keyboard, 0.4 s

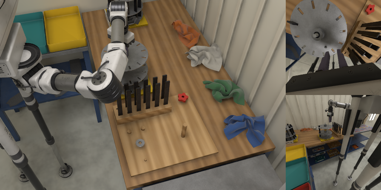R -94 893 992, 1 100 0, 80 0 -60, 24. Base. Camera 1987, 0 77 64, 100 0 0

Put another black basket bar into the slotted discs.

> d13 f19 s91 e25
